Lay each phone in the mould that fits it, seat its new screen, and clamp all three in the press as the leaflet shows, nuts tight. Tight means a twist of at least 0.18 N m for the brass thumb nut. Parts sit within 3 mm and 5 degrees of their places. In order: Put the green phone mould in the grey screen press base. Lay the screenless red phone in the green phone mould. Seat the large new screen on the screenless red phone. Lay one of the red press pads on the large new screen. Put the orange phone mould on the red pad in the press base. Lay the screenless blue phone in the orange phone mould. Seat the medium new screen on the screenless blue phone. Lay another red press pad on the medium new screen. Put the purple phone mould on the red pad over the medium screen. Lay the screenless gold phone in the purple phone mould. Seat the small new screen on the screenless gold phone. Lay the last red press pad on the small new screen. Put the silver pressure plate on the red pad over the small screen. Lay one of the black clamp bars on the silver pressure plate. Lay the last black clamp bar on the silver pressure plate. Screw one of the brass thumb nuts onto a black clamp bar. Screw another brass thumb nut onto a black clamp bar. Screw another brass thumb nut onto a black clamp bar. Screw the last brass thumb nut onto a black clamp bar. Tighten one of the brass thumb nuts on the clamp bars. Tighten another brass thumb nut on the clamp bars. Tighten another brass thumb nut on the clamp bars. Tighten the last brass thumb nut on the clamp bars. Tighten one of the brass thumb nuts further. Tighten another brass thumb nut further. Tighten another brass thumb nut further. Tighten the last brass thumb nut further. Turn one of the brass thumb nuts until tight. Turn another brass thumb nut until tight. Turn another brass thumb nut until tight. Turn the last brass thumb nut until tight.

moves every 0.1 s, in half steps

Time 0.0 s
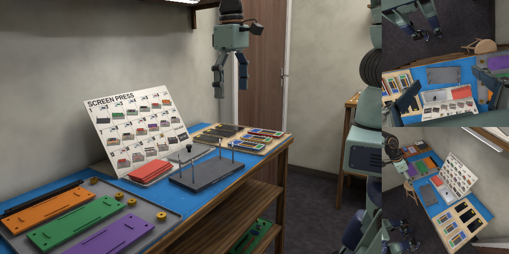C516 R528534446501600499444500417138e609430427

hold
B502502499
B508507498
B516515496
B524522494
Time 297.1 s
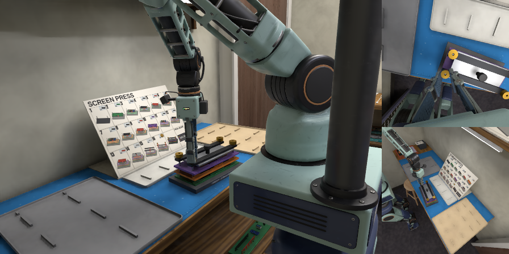C516 R500579447498600500530500595023e487462374

R502502499499620498500
R502502499499622498500
R502500499499614498500e472548480
R502500499501574497500
hold
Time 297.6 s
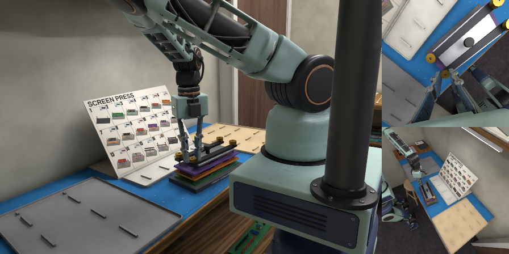C516 R499579445499600501595500530023e480473369

R503500501499506498500
hold
hold
R500500500500500500500
hold
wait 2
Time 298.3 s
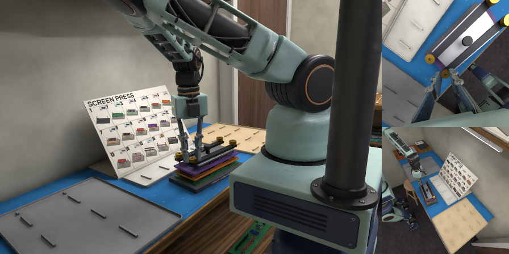C516 R499579445499600501596500528023e479473370

R500500500500500500515
R500500500500500500514
hold
R500500500
R500500500500498500500
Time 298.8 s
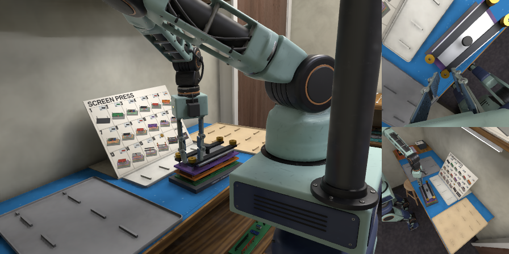C516 R499579445499600501596500528037e479473370

R502494499502472499500
R502488499502438499500
R503484501500408500500
R504482504500392500500e532452515
R506478513500388500500e535450521
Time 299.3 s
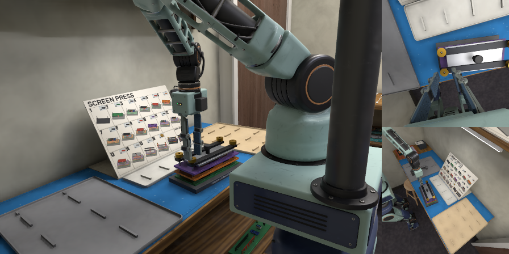C516 R501575447499600501553500585037e485465371

R509474518500384500500e542444530
R513478527500384500500e546444542
R518482536500384500500e547448553
R522490543500386500500e544454565
R526498547500386500500e543460572
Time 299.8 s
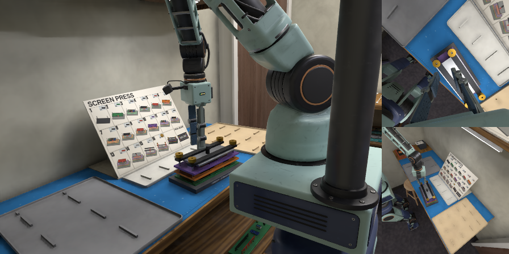C516 R506571458498600499450500587038e497450384

R529502553500384500500e544468574
R529500553500386500500e544474570
R530500552502386499500e542478566
R530500555502386499500e540484563
R530498555500384500500e539490561
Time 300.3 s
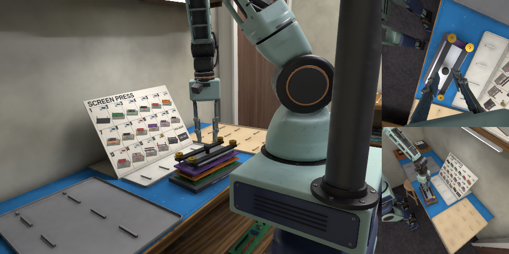C516 R512571473500600498400500497037e508444403

R530496555500386500500e539492556
R530498552501384502500e538494553
R528498551501384502500
R527500549500386500500
R525500546502386499500
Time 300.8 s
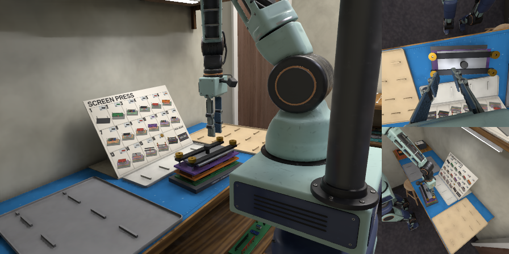C516 R518571486502600499456499410037e519443418

R522506540502386499500
R519510533500386500500e527506536
R513516525500386500500e523506533
R508520516501386502500e525504528
R504522509501386502500
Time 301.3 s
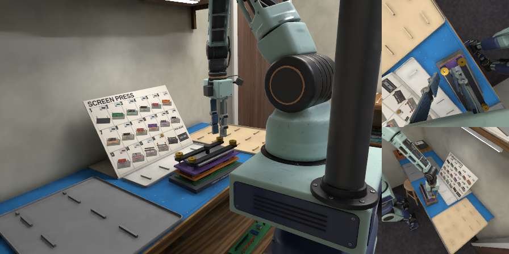C516 R522575492501600500558500418038e526444428

R504520504500386500500
R502518504502394499500
R500516500501410502463
R502510499501442502500
R502504499500478500500
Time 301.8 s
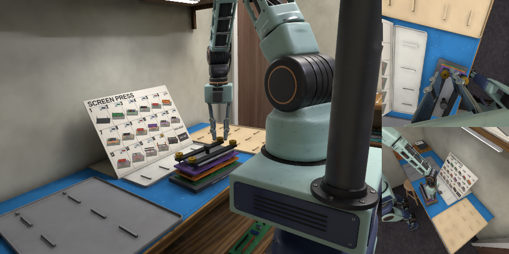C516 R523579491500600502598500482025e533445433

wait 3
R502500499500500500500
hold
hold
R502500499500550500500
R502500499500600500500
